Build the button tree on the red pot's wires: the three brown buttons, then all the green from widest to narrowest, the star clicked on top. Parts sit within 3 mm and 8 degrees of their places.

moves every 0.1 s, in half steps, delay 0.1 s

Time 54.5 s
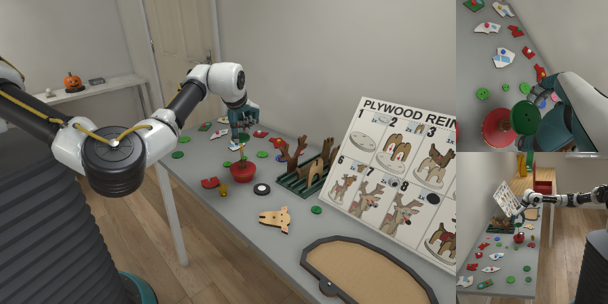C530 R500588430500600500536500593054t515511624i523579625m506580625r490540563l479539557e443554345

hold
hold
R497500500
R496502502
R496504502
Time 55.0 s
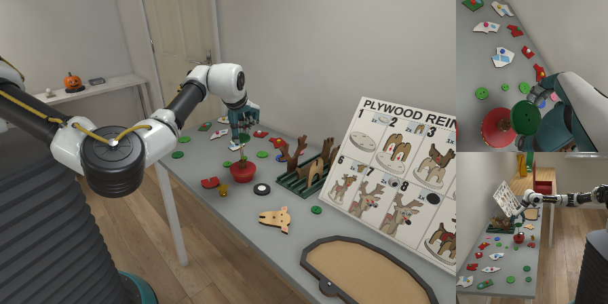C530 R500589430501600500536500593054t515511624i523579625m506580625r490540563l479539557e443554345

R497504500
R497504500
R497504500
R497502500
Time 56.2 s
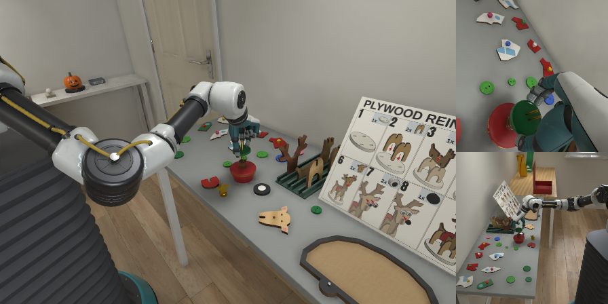C530 R500601430501600500536500593054t515511624i523579625m506580625r490540563l479539557e439562347

R497522500t500501500l500500499
Rt500499500i500501500m500501500l500500501
Rt500497500i500503500m500504500l500500501
Rt500495500i500505500m500505500
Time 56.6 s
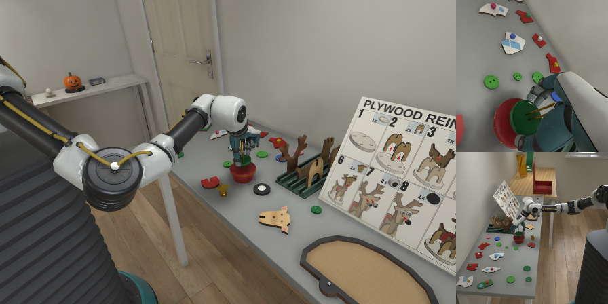C530 R500608430501600500536500593055t514510624i524580625m506580625r490540563l479539557e437566349

Rt500496500i500505500m500505500
Rt500499500i500504500r500500502l500500501
hold
Rt501501500r500500502l500500502
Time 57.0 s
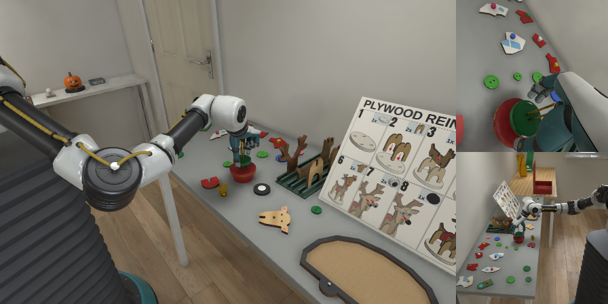C530 R500608430501600500536500593065t514506624i524586625m506586625r490540564l479539558e437566349

hold
Rr500500501
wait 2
R499478501
R497458500
R499426499
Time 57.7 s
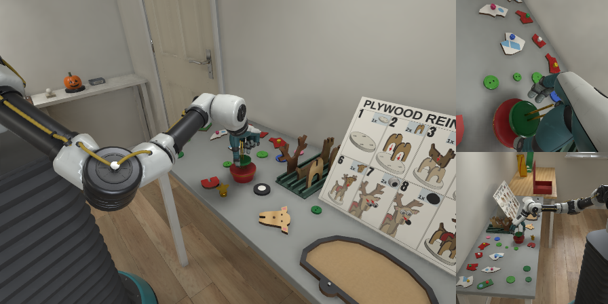C530 R500606430501600500536500593064t515507624i524586625m506586625r490540566l479539560e437565349

R497408500
R497408503500498500500
R493428507
R483468519499494501500
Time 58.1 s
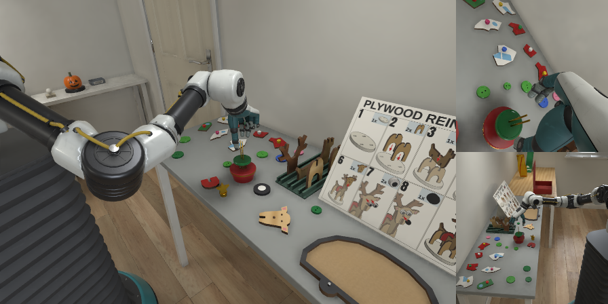C530 R500591431501600500536500593064t515507624i524586625m506586625r490540566l479539560e442557346

R471500538499490501500
R454524566499484501500
R441530584499478501500
R432528597499474501500
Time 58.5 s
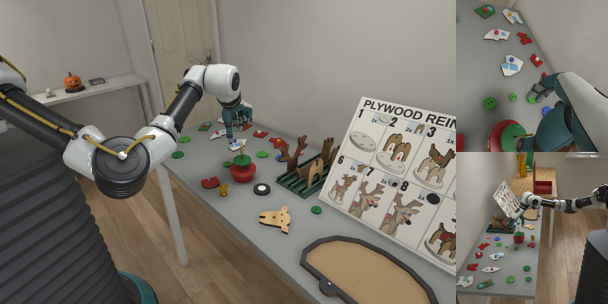C530 R494591439500600499529500596064t515507624i524586625m506586625r490540566l479539560e441563354

R432522600499472501500
R434520604499470501500
R437522604497468503500
R437526604497464503500
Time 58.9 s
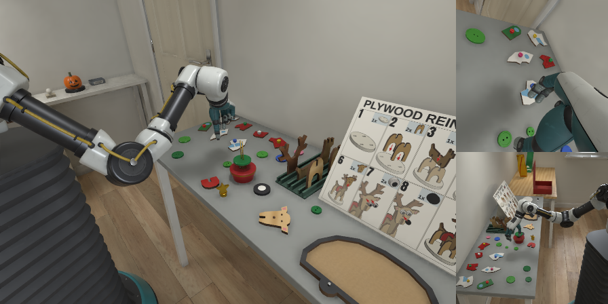C530 R481597459499600498510502600064t515507624i524586625m506586625r490540566l479539560e432576378

R439526601499460501500
R440530597500458500500
R444530590500458500500
R444534581500458500500
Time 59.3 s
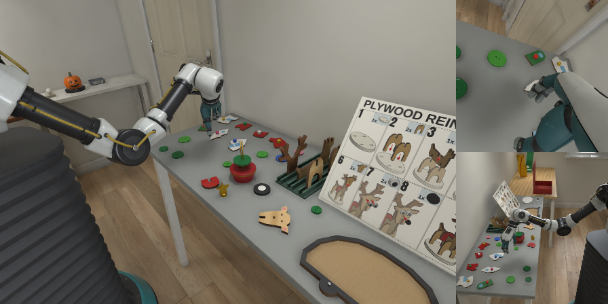C530 R470603478498600497483503598064t515507624i524586625m506586625r490540566l479539560e424576402

R445534574501458499500
R440534567503458500500
R438532563503460500500
R433528561503458500500
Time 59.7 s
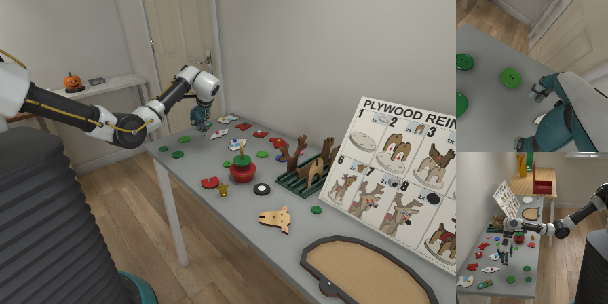C530 R459610493499600497456502590064t515507624i524586625m506586625r490540566l479539560e418571417

R429524555504460498500
R429518549504460498500
R436516539504466498500
R451516528504474498500
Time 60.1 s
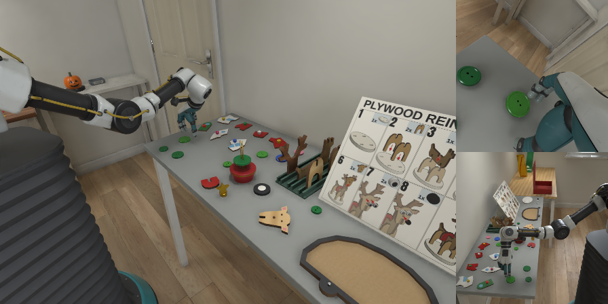C530 R446616503500600498433501574064t515507624i524586625m506586625r490540566l479539560e413565428

R467518516503484500500
R483510507
R493502499500498500500
hold
